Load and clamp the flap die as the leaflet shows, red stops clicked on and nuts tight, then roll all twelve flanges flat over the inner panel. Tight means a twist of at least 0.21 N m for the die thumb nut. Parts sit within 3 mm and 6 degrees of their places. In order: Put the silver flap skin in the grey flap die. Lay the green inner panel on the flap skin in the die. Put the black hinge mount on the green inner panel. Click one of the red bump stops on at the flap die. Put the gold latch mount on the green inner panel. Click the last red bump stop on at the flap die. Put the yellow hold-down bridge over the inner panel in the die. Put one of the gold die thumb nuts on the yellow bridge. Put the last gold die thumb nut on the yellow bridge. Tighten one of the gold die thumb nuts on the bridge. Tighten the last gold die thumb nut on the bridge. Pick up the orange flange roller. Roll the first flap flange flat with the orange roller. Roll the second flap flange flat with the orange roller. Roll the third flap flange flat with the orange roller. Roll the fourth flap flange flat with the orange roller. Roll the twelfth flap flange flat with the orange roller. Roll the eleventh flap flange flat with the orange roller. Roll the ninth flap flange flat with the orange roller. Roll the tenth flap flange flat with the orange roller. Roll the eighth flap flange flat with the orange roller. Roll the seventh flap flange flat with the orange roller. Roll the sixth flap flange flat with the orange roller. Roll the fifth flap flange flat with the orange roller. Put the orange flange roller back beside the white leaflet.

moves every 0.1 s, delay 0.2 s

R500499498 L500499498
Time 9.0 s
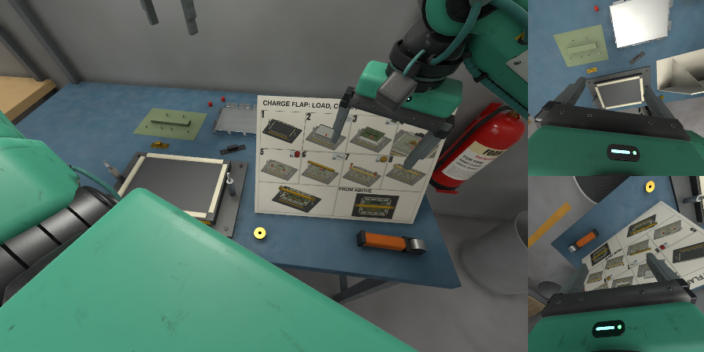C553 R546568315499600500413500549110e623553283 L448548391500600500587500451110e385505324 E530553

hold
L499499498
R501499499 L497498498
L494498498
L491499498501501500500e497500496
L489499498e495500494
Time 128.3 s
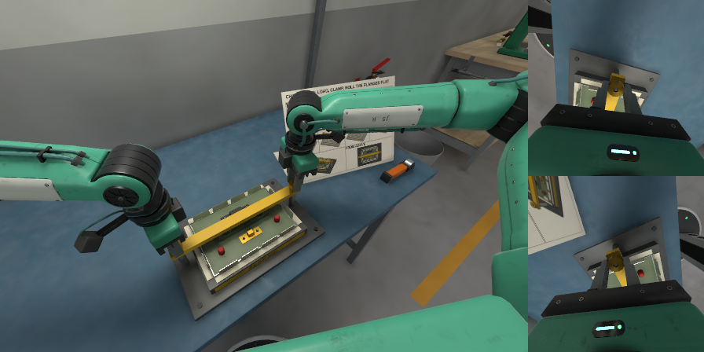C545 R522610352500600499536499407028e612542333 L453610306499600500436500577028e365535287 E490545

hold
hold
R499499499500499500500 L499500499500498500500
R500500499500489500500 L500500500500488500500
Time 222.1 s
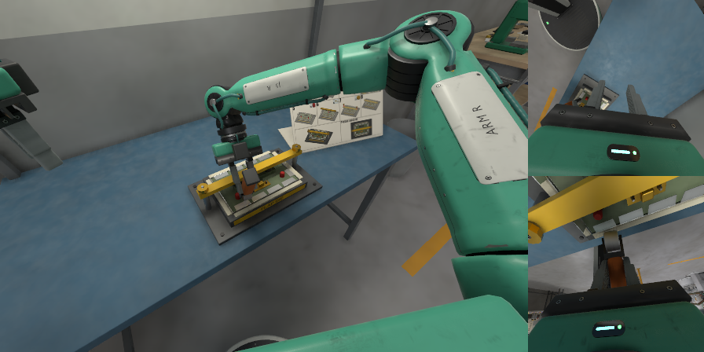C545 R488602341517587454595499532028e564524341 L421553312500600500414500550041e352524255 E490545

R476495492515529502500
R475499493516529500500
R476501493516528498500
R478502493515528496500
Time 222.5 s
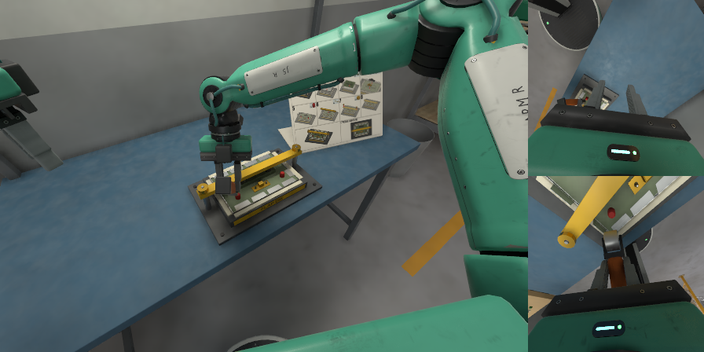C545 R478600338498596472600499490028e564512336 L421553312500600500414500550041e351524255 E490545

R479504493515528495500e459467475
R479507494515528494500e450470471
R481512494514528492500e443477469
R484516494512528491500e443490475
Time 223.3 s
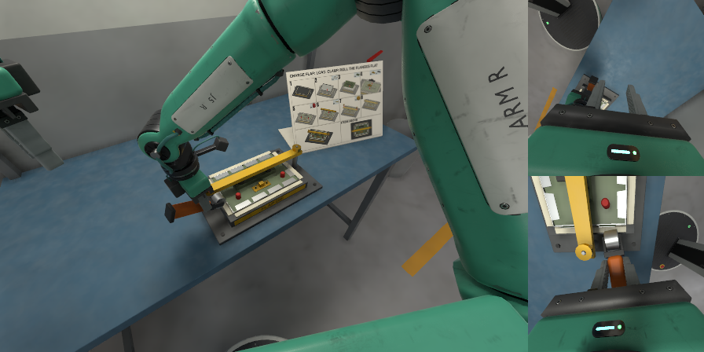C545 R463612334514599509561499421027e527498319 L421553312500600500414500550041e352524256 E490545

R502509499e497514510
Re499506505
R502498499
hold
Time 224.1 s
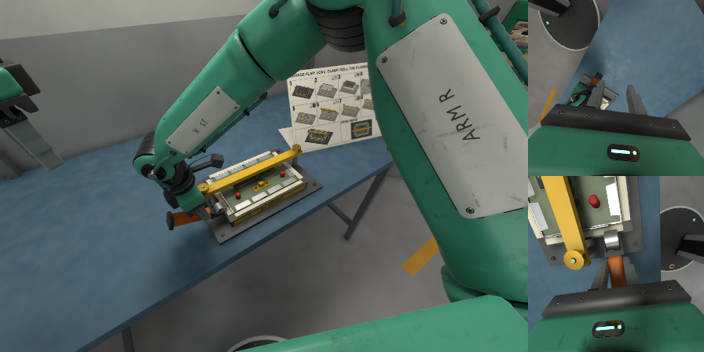C545 R462617333517598510555499417027e525503322 L421553312500600500414500550041e352524255 E490545

R510494504502500497500
R509495503500500499500
R508494503498500504500
R510493505496500507500
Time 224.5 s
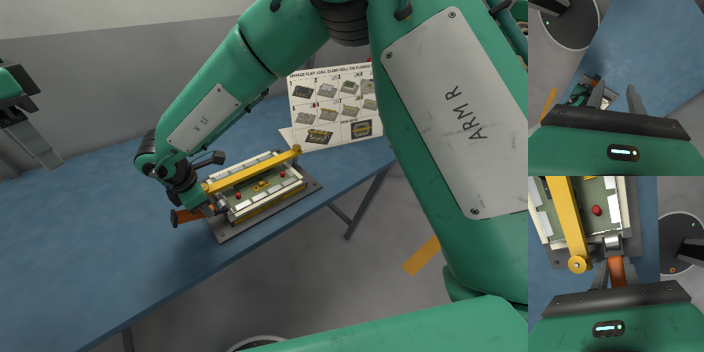C545 R465615335519597512556499417027e526502321 L421553312500600500414500550041e352524256 E490545

R511492506493500511500
R511492505491500514500
R512492506490501515500
R512493506490501515500
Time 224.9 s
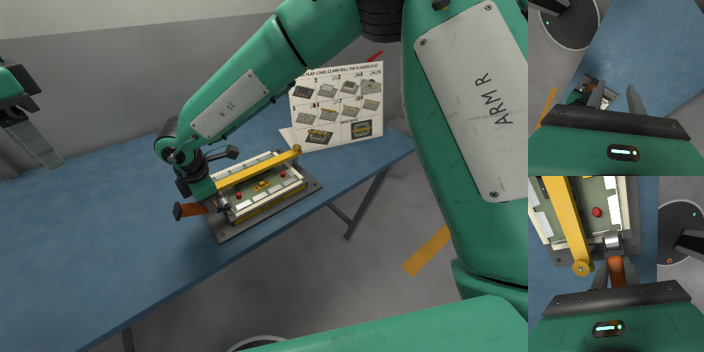C545 R467612336503600502556500417027e542502328 L421553312500600500414500550041e352523256 E490545

R512494506490500514500
R511494506490500515500
R511495507490500515500
R511496507490500515500
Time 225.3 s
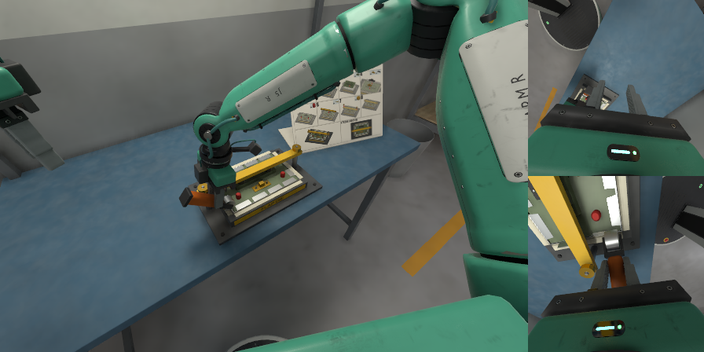C545 R471610338480597486556500417027e563511336 L421553312500600500414500550041e352524256 E490545

R512498507490500515500
R511499506490500516500
R511499506490501516500
R511501506490501515500
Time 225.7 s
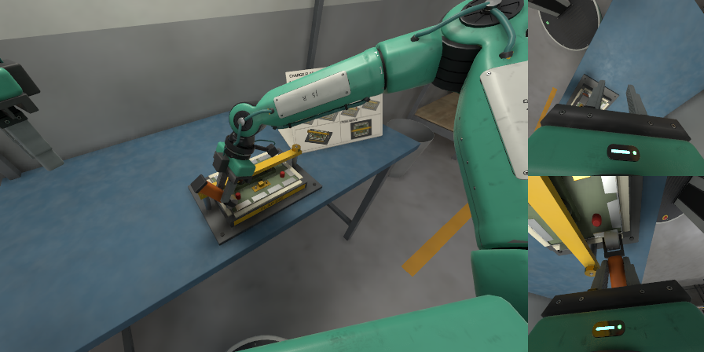C545 R474608341458586471556500417027e582526341 L421553312500600500414500550041e352524255 E490545

R510501505491500514500
R510503505493500511500
R508503504495500508500
R506503503497500505500
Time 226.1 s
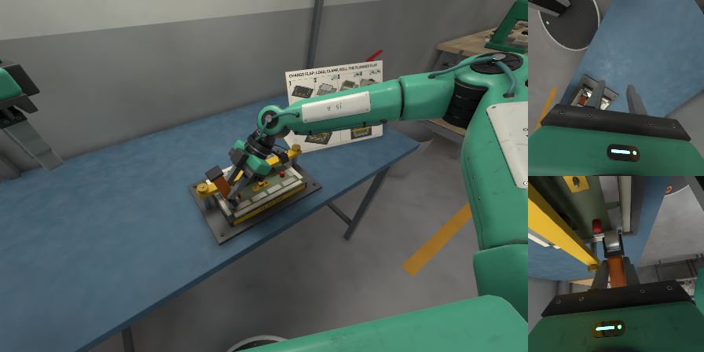C545 R477608343442572461556500417027e595542341 L421553312500600500414500550041e351524255 E490545

R504502501
R501503500
R496501497502500497500
R491499494504500494500
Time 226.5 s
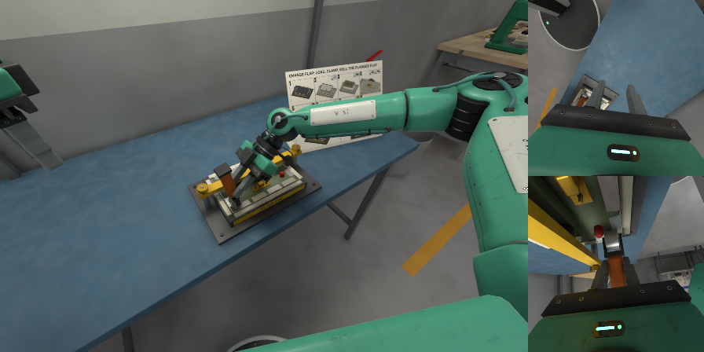C545 R479608344439568459556500417027e599546341 L421553312500600500414500550041e351524255 E490545

R486497490507500490500
R485493489509500487500
R489481493508500489500
R495467498506500491500
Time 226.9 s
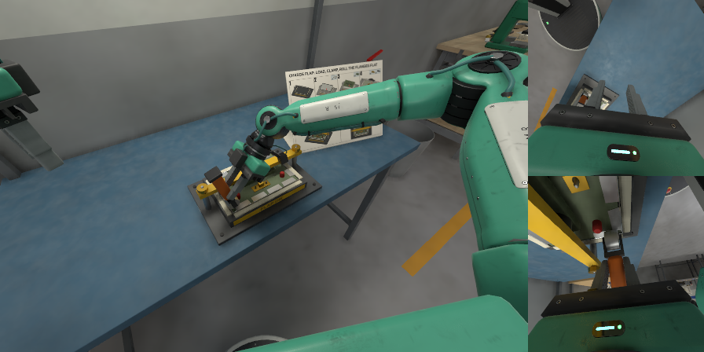C545 R475608341449579465556499417027e589533341 L421553312499600500414500550041e351524255 E490545

R497453503507500489500
R493444507510500486500
R478449513512500483500
R464463519513500481500
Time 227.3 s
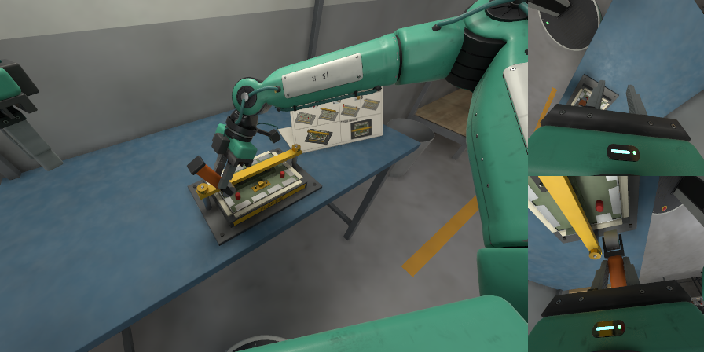C545 R472591342464590476556500417027e578514336 L421553312499600500414499550041e351524255 E490545

R454489522513500479500
R453513522513500479500
R463536518513500481500
R476551514513500482500
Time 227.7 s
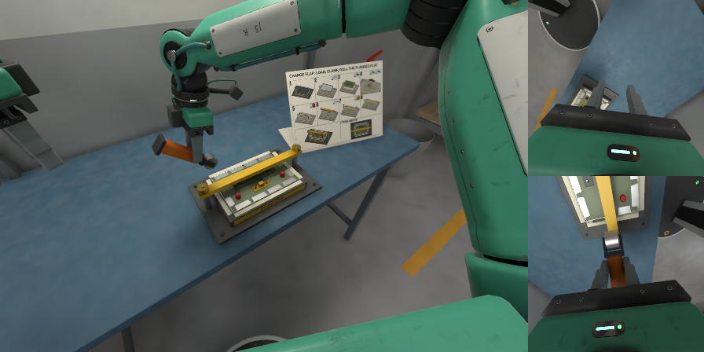C545 R455585351493600493555498417027e545504330 L421553312500600500414500550041e352524255 E490545

R489557509512500484500e447536501
R496555504510499487500e465546510
R501544501506499492500e482542513
R502531500503500496500e493534512
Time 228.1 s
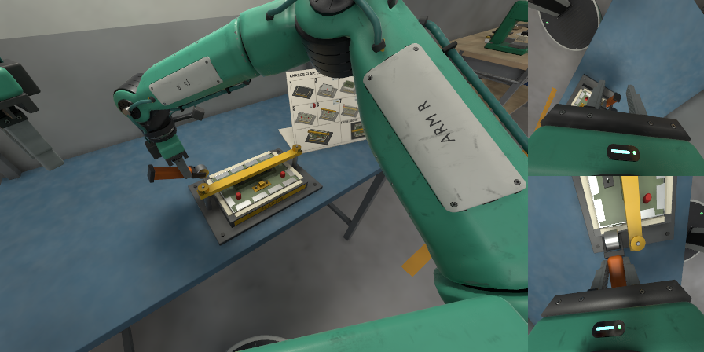C545 R448607356517598510555499417027e523517329 L421553312500600500414500550041e352523256 E490545

R502515500
hold
hold
hold
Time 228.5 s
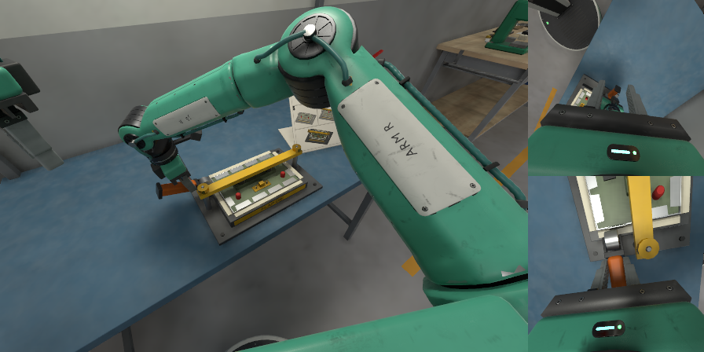C545 R448616356520597513555500417027e521525332 L421553312500600500414500550041e352523255 E490545

hold
hold
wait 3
R504497500
R507496502501500499500
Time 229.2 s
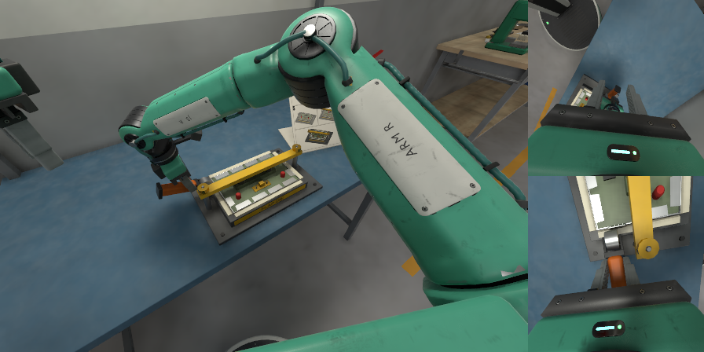C545 R448616356520597513555499417027e521525332 L421553312500600500414500550041e352523255 E490545

R508495503
R508494503500500500500
R508493503498500504500
R508493503495500507500
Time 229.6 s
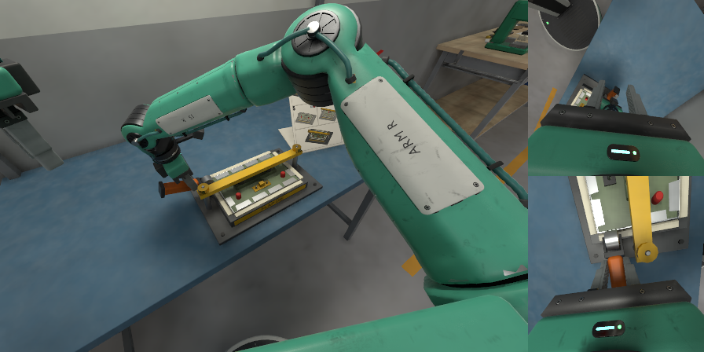C545 R450615357520597513555500417027e524524333 L421553312500600500414500550041e352523255 E490545

R507492504492500512500
R509491505491500514500
R509491505490500516500
R509492504489500517500
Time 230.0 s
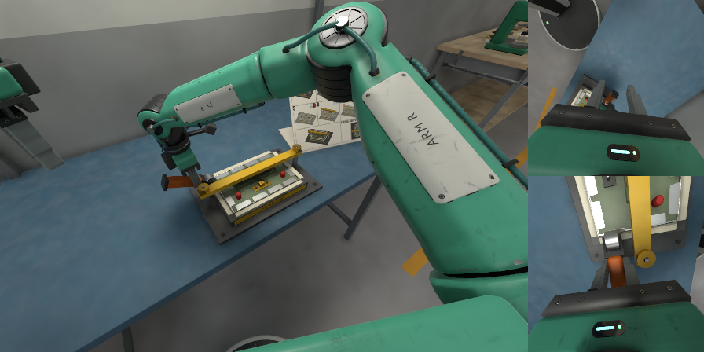C545 R453612359506600503556500417027e535525338 L421553312500600500414500550041e352523256 E490545

R510493505489500516500
R512494505490500515500
R510495504490500516500
R510495504489500517500
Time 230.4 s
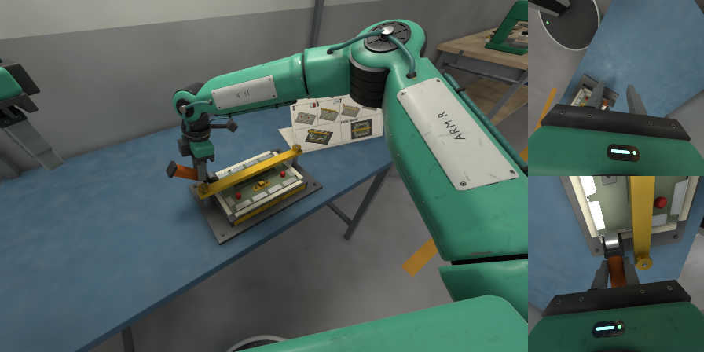C545 R455609361482598487556500417027e552531343 L421553312500600500414500550041e352523255 E490545

R511496505489500516500
R511498506489500515500
R511500506489500516500
R511498505490500517500
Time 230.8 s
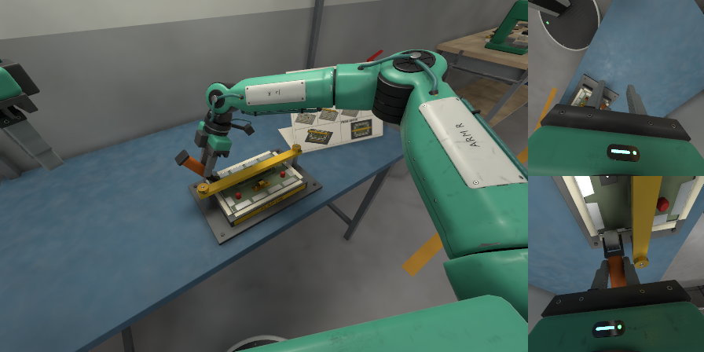C545 R459608363460587472556499417027e567543347 L421553312500600500414500550041e352524255 E490545

R512500506491501514500
R511502506492501511500
R508503504495500508500
R506503502497500506500
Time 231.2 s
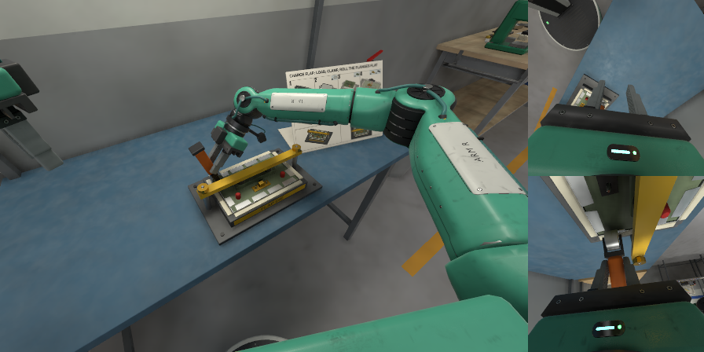C545 R462607365443572461556499417027e577555347 L421553312500600500414500550041e351524255 E490545

R503501500
hold
R497500496502500497500
R492498493504500493500
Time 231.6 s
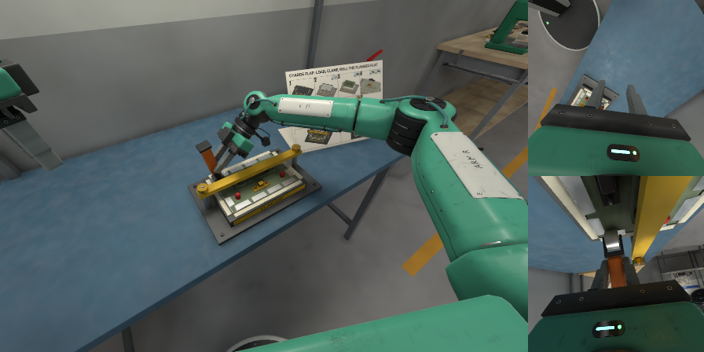C545 R464608366439568459555500417027e580559347 L421553312500600500414500550041e351524255 E490545

R488495491507499489500
R487493491509500487500
R491493494506500491500
R498495497
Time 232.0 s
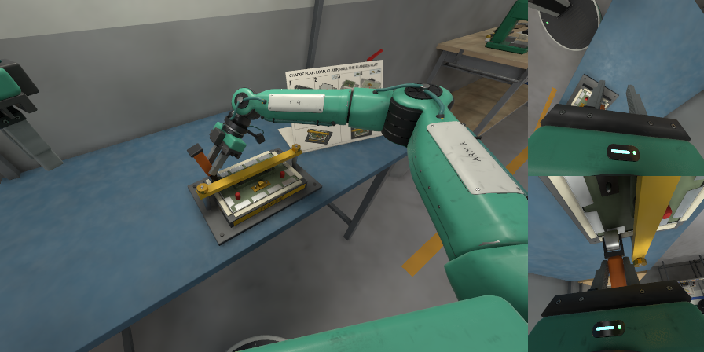C545 R459608363450580466556499417027e572549347 L421553312500600500414500550041e352524255 E490545

hold
R503498500500500501500
R502495499
R502483499501500499500
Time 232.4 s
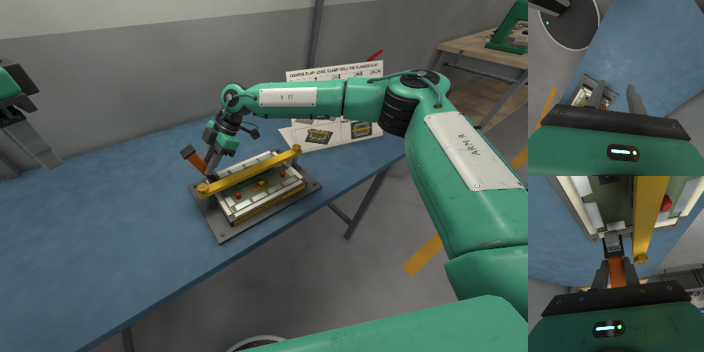C545 R458607363452582467556499417027e570547347 L421553312499600500414500550041e351523255 E490545

R506469500502500498500
R517457505503500496500
R531452511504500494500
R545459517505500493500
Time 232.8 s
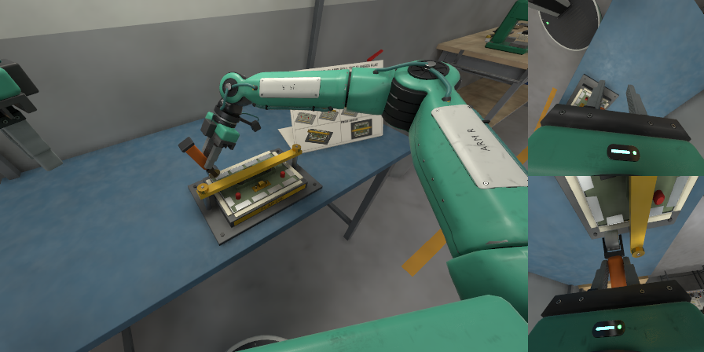C545 R462597364455584470556499417027e573540346 L421553312500600500414500550041e352524255 E490545

R554472521505500493500
R560487524505500492500
R563497526506500491500
R564505525506501490500e528493490
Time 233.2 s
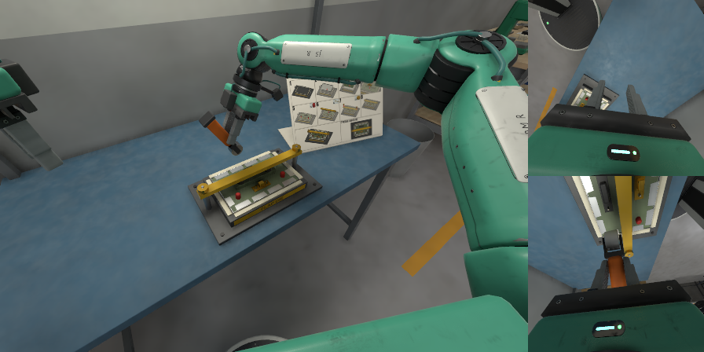C545 R482584373465591476556500417027e584531342 L421553312500600500414500550041e351524255 E490545

R565509523506501490500e527495490
R565511523506500490500e526498490
R565511524507500490500
R564512525507500489500
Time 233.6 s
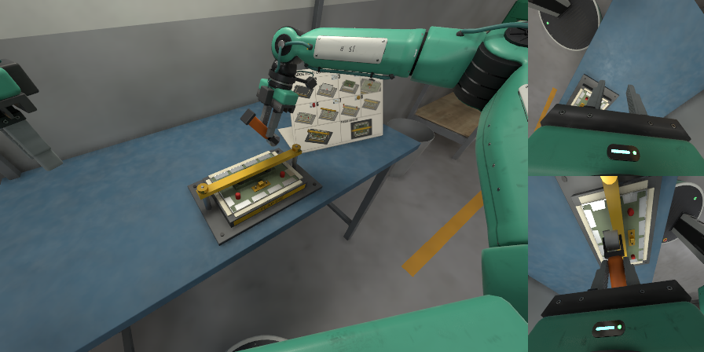C545 R508588384478596485555500416027e596528337 L421553312500600500414500550041e351524255 E490545

R563512525507500488500
R563511525507501488500
R563510524508501489500
R564510524508500489500e516501492
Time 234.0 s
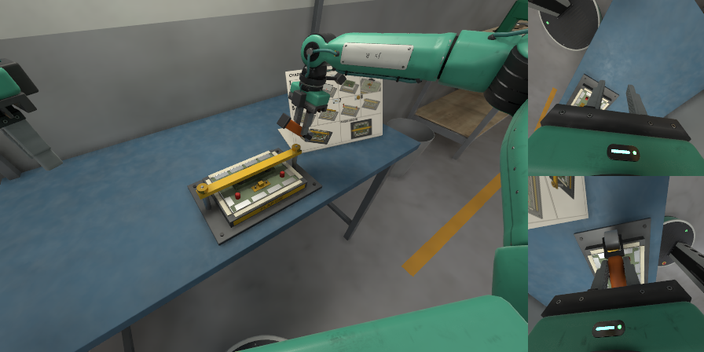C545 R535594395494600495554499416027e606529333 L421553312500600500414500550041e351524255 E490545

R563511523507500489500e513501493
R562511524507500489500
R561511525507500489500
R563511525507500488500
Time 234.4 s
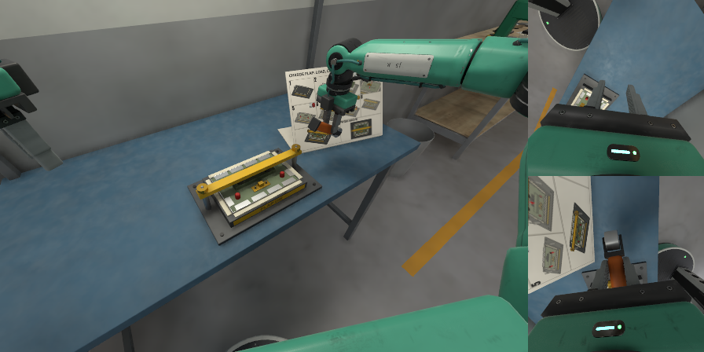C545 R560599406509599506554500416027e613530329 L421553312499600500414500550041e351524255 E490545

R564511524507501489500
R564510523507501489500
R564510522507500490500e510516499
R562511523506500490500
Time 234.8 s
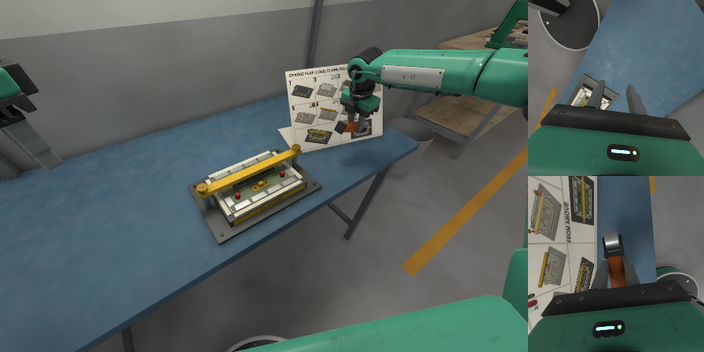C545 R587604416525596515554500416027e618533327 L421552312499600500414500550041e351524255 E490545

R560514523506500490500
R558517523506500491500
R558521522506500492500e502528505
R553527519505500492500e498529507
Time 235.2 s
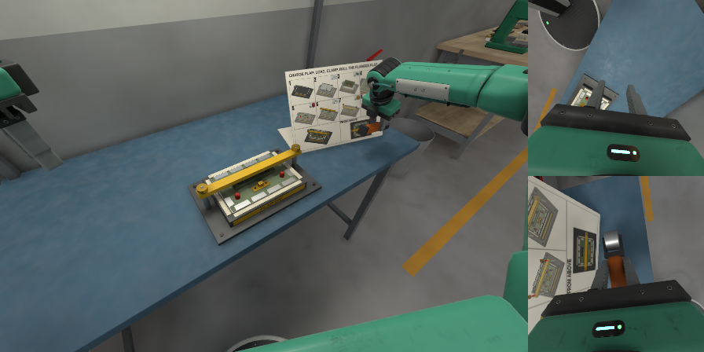C545 R612611427537590523554500416027e620540327 L421553312499600500414499550041e351524255 E490545

R544532515504500493500
R525530509503500495500
R509524503
R501513499
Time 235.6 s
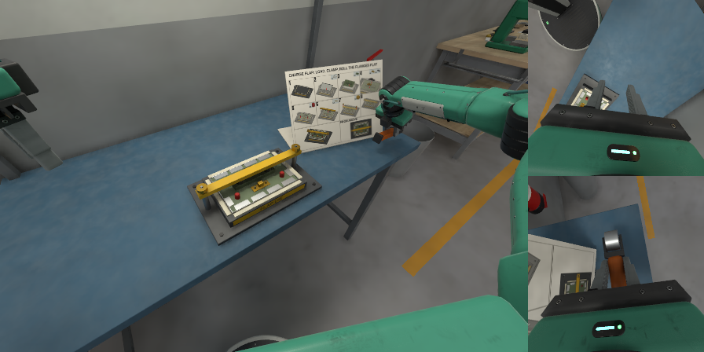C545 R630623434544585527553500415027e619551329 L421552312499600500414499550041e351524255 E490545

hold
R499498498
hold
hold
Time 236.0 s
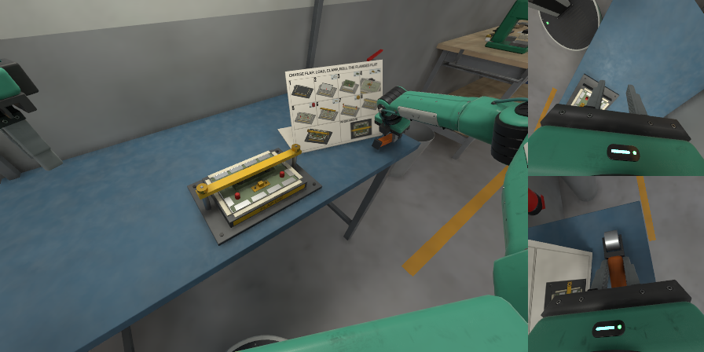C545 R630627434545585528553500415027e619553330 L421552312499600500414499550041e351524255 E490545

hold
R498497498
R497496498501500499500
hold
R499497498
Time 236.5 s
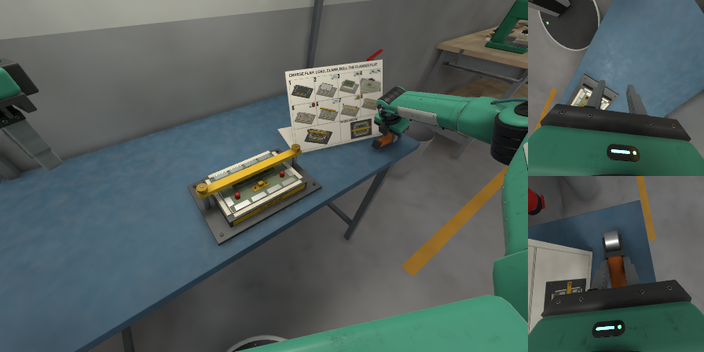C545 R630627434545584528553500415027e619552330 L421552312499600500414499550041e351524255 E490545

hold
hold
R499503499
R498508500
R498508500
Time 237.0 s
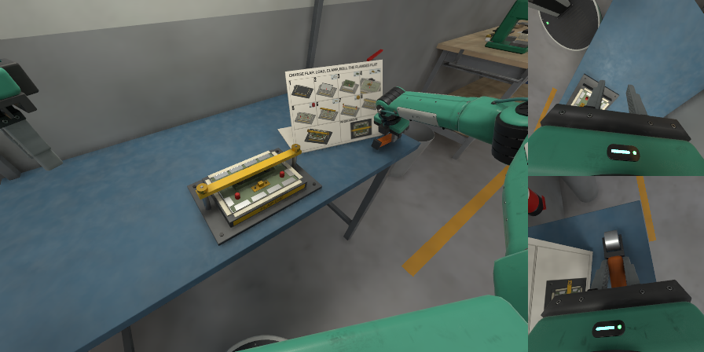C545 R630627434546584529553500415027e619553330 L421552312499600500414499550041e351524255 E490545

R499503500
hold
R499500498
hold
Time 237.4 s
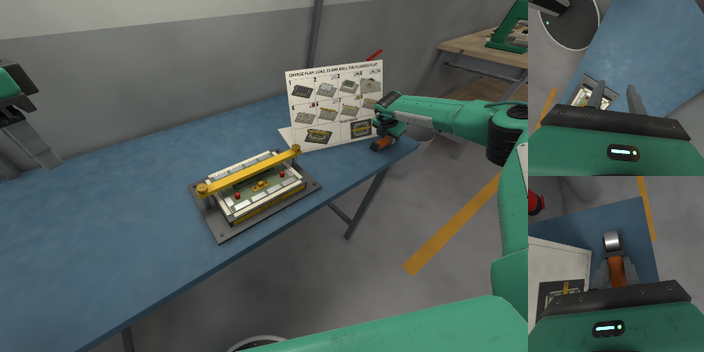C545 R630631435546584529553500415027e618554331 L421552312499600500414499550041e351524255 E490545

hold
hold
R500498499500500500500
hold
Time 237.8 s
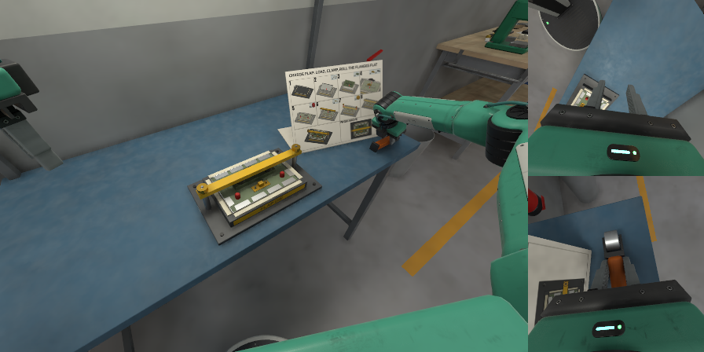C545 R629631435547584529553500415027e618554331 L421553312499600500414500550041e351524255 E490545

hold
hold
hold
R499497498500500500500
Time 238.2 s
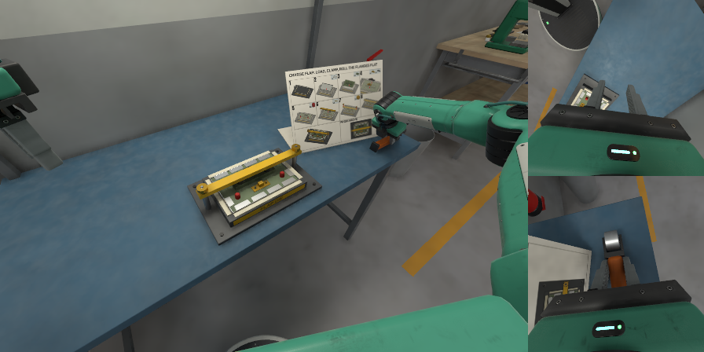C545 R630631435547583529553500415027e618554331 L421553312499600500414500550041e351524255 E490545

hold
hold
R500497499
R500498499500500500515
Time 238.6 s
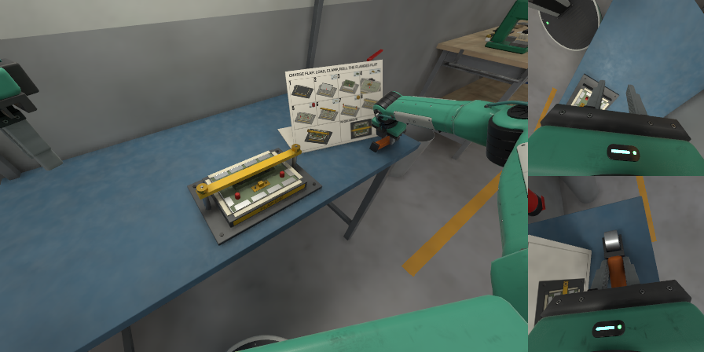C545 R629631435547584529553500415027e618554331 L421552312499600500414499550041e351524255 E490545

hold
hold
hold
R499498498
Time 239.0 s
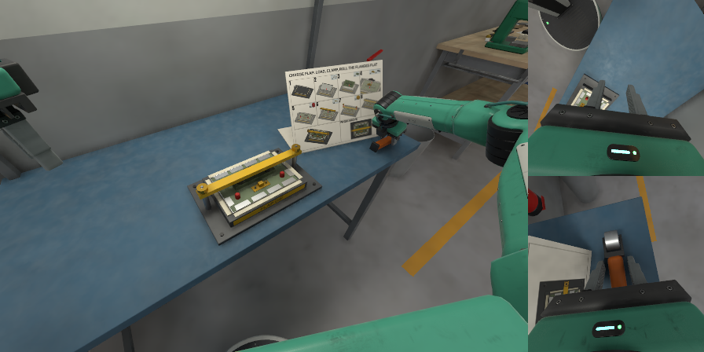C545 R630630435547584529553500415042e618554331 L421552312499600500414499550041e351524255 E490545

R495492496499500501500
R491483493
R486470488
R484461482500500500517
R484457479
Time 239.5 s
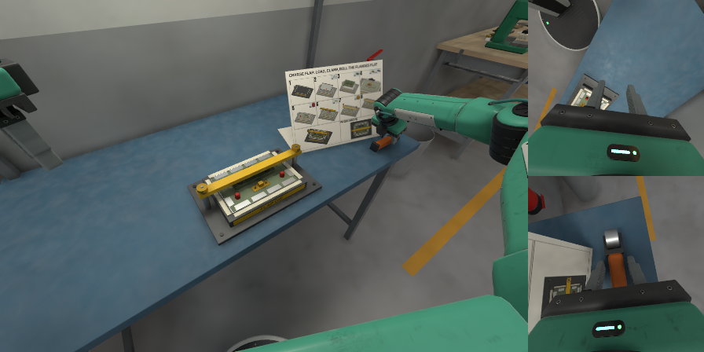C545 R627626433546584528553499415042e620550329 L421553312499600500414500550041e351524255 E490545

R486460478
R490469482
R493479486
R496489492
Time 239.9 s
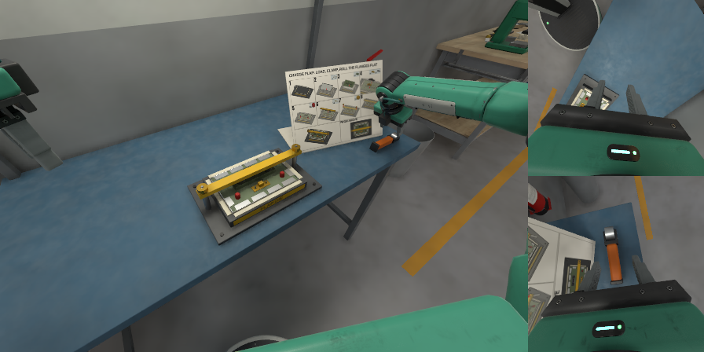C545 R621609425546584529553500415059e627542323 L421552312499600500414500550041e351524255 E490545

hold
hold
hold
hold
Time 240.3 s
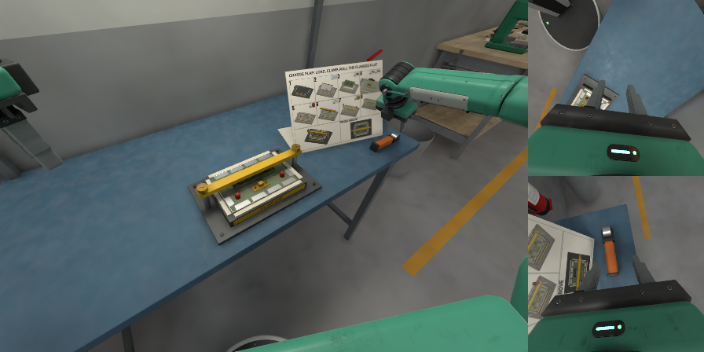C545 R619605423546584528553499415059e628541321 L421553312499600500414500550041e351524255 E490545

hold
hold
hold
hold
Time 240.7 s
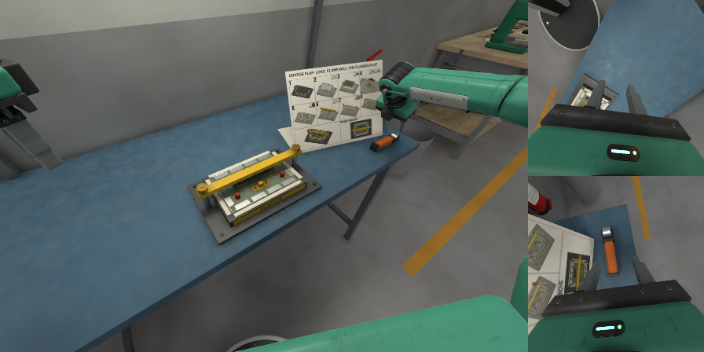C545 R619605423546584528553499415059e628541321 L421553312499600500414499550041e351524255 E490545

hold
hold
